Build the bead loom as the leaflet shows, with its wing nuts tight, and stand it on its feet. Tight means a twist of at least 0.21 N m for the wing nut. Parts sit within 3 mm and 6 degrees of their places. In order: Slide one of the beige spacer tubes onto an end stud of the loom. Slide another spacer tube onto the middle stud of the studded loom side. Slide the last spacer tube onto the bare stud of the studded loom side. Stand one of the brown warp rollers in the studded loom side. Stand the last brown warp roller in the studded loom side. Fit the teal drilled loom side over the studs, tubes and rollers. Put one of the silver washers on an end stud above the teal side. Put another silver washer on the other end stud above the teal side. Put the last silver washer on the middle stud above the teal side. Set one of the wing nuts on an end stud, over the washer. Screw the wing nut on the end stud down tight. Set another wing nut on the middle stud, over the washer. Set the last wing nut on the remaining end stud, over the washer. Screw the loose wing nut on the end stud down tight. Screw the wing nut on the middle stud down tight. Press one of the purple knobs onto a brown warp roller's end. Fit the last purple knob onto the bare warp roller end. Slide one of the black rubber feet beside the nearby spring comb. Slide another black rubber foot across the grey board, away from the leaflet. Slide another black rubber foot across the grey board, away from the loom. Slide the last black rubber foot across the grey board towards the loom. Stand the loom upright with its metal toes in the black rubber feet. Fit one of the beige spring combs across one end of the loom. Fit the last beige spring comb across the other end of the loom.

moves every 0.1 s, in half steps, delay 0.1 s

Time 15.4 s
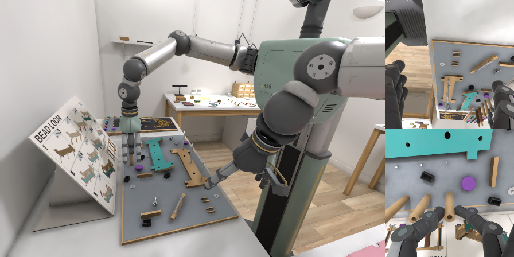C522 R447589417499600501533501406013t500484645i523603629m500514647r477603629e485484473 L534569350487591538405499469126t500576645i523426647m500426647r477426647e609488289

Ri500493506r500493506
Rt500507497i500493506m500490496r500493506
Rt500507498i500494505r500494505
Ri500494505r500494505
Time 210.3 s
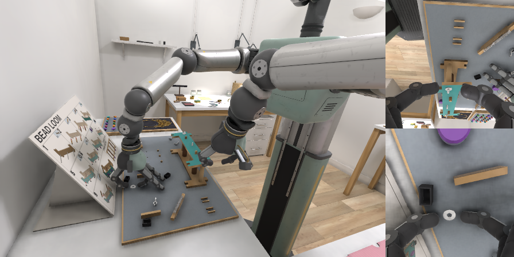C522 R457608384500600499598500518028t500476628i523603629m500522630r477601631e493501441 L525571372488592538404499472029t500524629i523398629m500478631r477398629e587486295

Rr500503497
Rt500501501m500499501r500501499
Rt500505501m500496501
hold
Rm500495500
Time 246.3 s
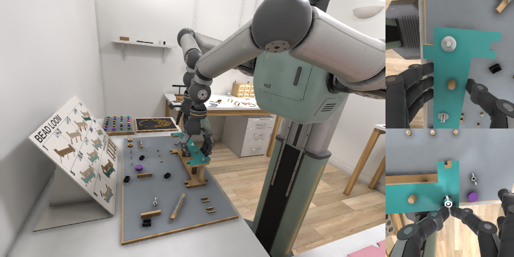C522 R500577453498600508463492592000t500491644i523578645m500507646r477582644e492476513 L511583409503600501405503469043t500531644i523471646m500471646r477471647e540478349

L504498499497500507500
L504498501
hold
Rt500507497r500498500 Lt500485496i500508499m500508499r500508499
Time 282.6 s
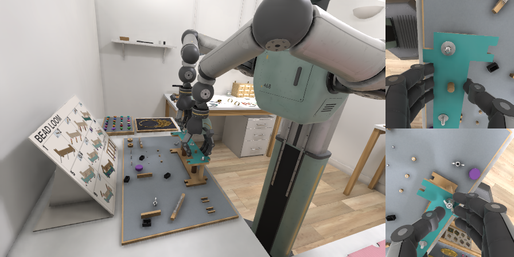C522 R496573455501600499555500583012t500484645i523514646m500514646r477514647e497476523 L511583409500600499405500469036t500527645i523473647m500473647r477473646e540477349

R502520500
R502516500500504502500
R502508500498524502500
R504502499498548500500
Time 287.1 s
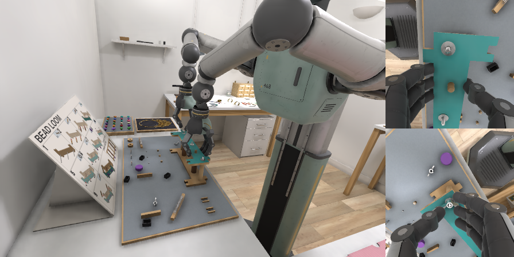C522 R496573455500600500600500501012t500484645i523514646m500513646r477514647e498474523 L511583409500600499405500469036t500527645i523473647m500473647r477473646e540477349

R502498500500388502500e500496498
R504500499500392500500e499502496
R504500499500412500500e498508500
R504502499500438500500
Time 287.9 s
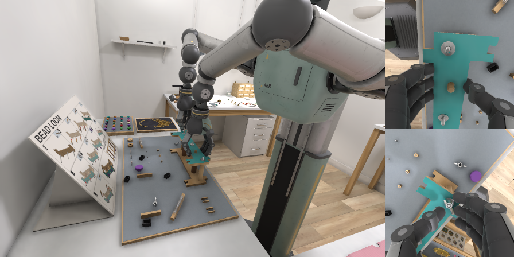C522 R496573454501600499551501586012t500484645i523514646m500514646r477514647e497475522 L511583409500600499405500469036t500527645i523473647m500473647r477473646e540477349

R502518500
R502522500
R503518497500504500500
R503510497500522500500
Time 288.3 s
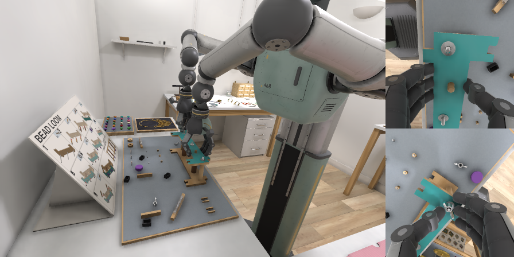C522 R496578454501600499552500586012t500484645i523514646m500514646r477514647e496477521 L511583409500600499405500469036t500527645i523473647m500473647r477473646e540477349

R502500498500546502500
R502498500500574502500
R504498499500596500500e500502502
R504498499500606500500
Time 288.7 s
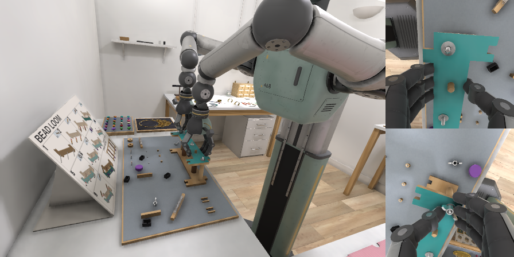C522 R496578454500600499577501564012t500484645i523514646m500514646r477514647e496478522 L511583409500600499405500469036t500527645i523473647m500473647r477473646e540477349

R504498499500608500500
R502498502500610500500t500501500e500504500
R502498502500610500500e500500498
R502498500500608500500e498502498
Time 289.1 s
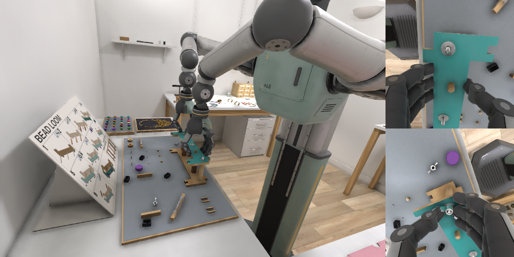C522 R496578455499600499599501489013t500483645i523514646m500514646r477514647e496479522 L511583409500600499405500469036t500527645i523473647m500473647r477473646e540477349

R504498499500608500500e498506498
R502498500500608500500t500502500e500506498
R502498500500608500500e500506500
R502498500500608500500e500506500
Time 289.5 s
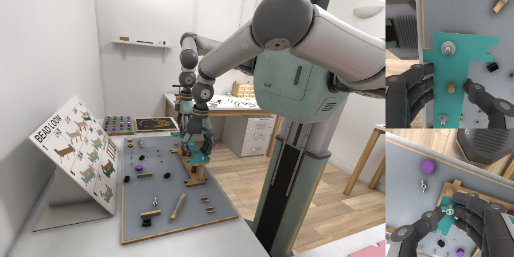C522 R497578455499600500561501421013t500484645i523514646m500514646r477514647e496479522 L511583409500600499405500469036t500527645i523473647m500473647r477473646e540477349

R504498499500608500500m500499500e498504498
R504498499500608500500e498504498
R502500500500608500500e500506500
R502498500500610500500e500506502
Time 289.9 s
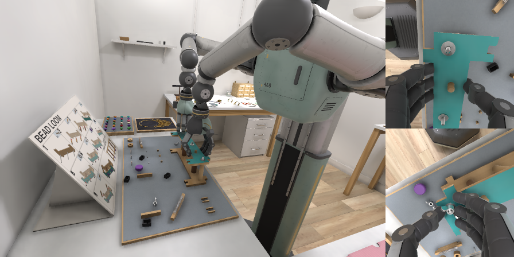C522 R498578455500600501475501403013t500484645i523514646m500515647r477514647e496480523 L511583409500600499405500469036t500527645i523473647m500473647r477473646e540477349

R502498500500606500500e500506502
R502498500500586500500e500504500
R502498500500562500500e500504500
R502498500500534500500t500500499
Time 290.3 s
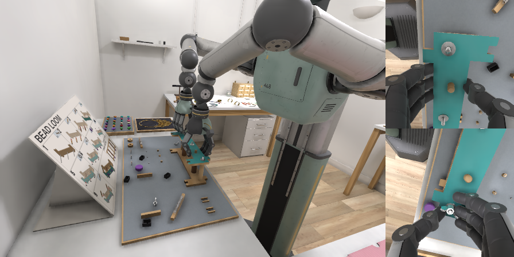C522 R498578455501600501422501438012t500485645i523514646m500514647r477514647e496481523 L511583409500600499405500469036t500527645i523473647m500473647r477473646e540478349

hold
hold
hold
R502496500500486500500t500501500
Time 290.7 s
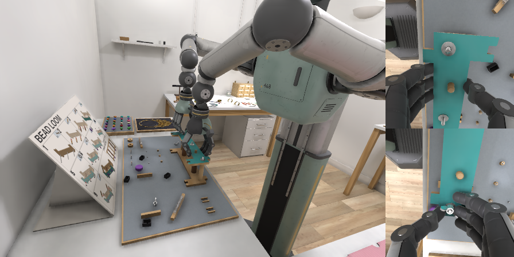C522 R498578455501600501413501450012t500484645i523514646m500514647r477514647e496481523 L511583409500600499405500469036t500527645i523473647m500473647r477473646e540478349

R502492500500474500500
R504486499500468500500
R504478499500464500500
R504476499500452500500t500499500
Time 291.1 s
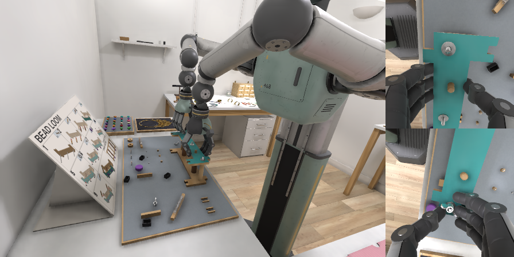C522 R498576455501600501425501434012t500485645i523514646m500514647r477514647e497480524 L511583409500600499405500469036t500527645i523473647m500473647r477473646e540478349

R502478500500438500500e502484500
R502488500500416500500e501486496
R502496498500396500500e499492496
R504500499500390500500e499500496
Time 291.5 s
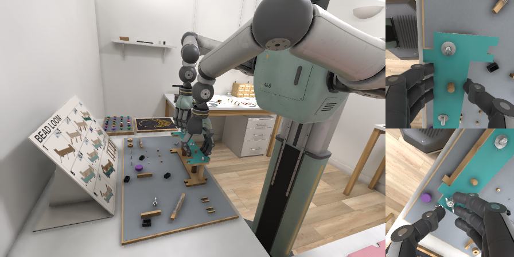C522 R498573455500600501469501405012t500484645i523514646m500514647r477514647e497478524 L511583409500600499405500469036t500527645i523473647m500473647r477473646e540477349

R504498499500388500500e500498498
R504498499500386500500e500496498
R502496498498386500500e500496498
R502496498498388500500e500496498
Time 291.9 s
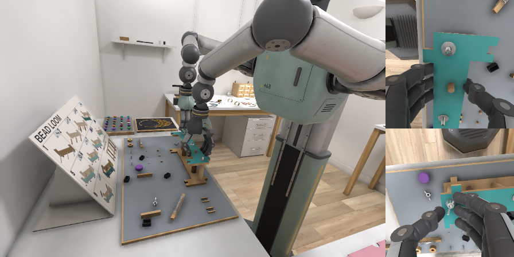C522 R497573456500600501551500414012t500484645i523514646m500514647r477514647e497477524 L511583409500600499405500469036t500527645i523473647m500473647r477473646e540477349

R502500500500388502500e499496496
R502500500500388502500e499498496
R502498500500388500500e500498498
R502498498500388500500e500496498
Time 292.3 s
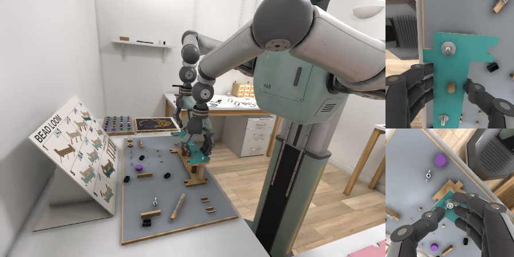C522 R496573455499600500598500480012t500484645i523514646m500514647r477514647e497476523 L511583409500600499405500469036t500527645i523473647m500473647r477473646e540477349

R502498500500388500500e499496496
R504498499500386500500e500496498
R504498499498392500500e500496498
R503500497500412500500
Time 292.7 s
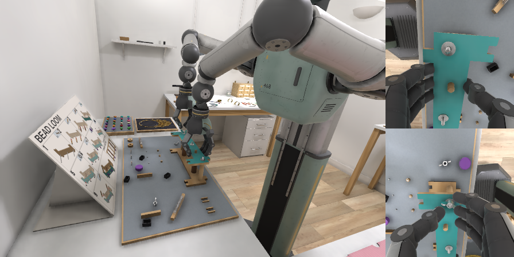C522 R496573455500600499580500560012t500484645i523514646m500514647r477514647e497476523 L511583409500600499405500469036t500527645i523473647m500473647r477473646e540477349

R502504498500438500500
R502514500500468500500
R502518500
R504520499
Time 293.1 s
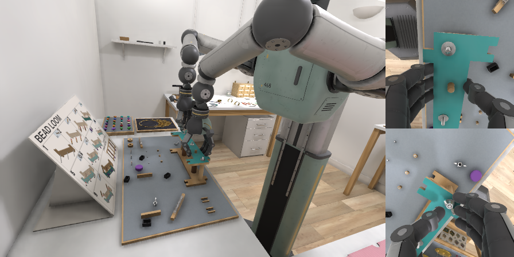C522 R496575454501600499551500586012t500484645i523514646m500514647r477514647e496477522 L511583409500600499405500469036t500527645i523473647m500473647r477473646e540477349

R504516499500504502500
R502508500500524502500
R502502500500548500500
R502498500500578500500e501502504
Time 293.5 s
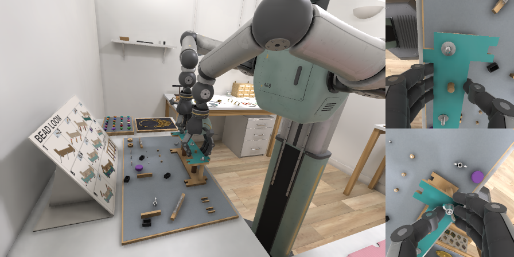C522 R496578455500600499561500579012t500484645i523514646m500514647r477514647e496478522 L511583409500600499405500469036t500527645i523473647m500473647r477473646e540477349

R502498500500600500500e502500502
R502498500500608500500e500504502
R504498501500610500500t500501500e500506500
R502498500500612500500e500504498
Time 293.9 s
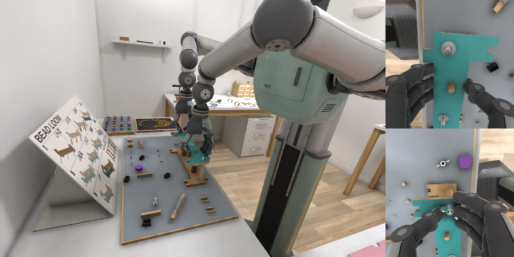C522 R496578455500600499598500517013t500483645i523514646m500514647r477514647e496479522 L511583409500600500405500469036t500527645i523473647m500473647r477473646e540477349

R502498500502612500500e498506498
R502498500502612500500e498506498
R504500499500610500500t500501500e498506498
R504498499500590500500e498504500
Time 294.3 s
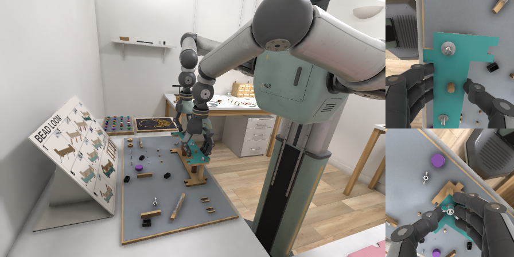C522 R497578455500600500585500447013t500484645i523514646m500514647r477514647e496480522 L511583409500600499405500469036t500527645i523473647m500473647r477473646e540477349

R504498499500564500500t500502500e500502498
R502498500500534500500
R502498498500512500500
Rt500501500
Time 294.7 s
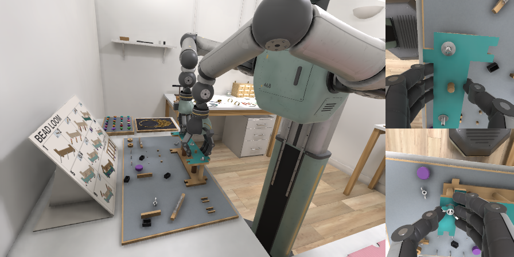C522 R497578456500600500549500413012t500484645i523514646m500515647r477514647e496480523 L511583409500600499405500469036t500527645i523473647m500473647r477473646e540477349

hold
R504498499500502502500m500499499
R504498499500522502500
R502498500500544500500
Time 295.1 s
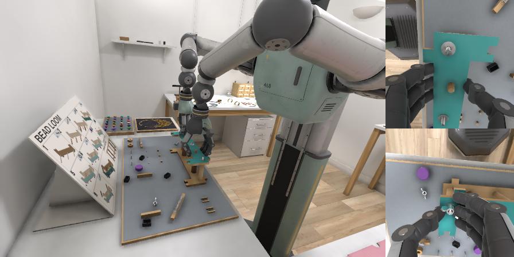C522 R497578456499600500546501411013t500484645i523514646m500514647r477514647e496480523 L511583409500600499405500469036t500527645i523473647m500473647r477473646e540477349

R502498500500570500500
R502498500500592500500m500498500
R502498498500602500500e500500498
R503498497500604500500e499498496
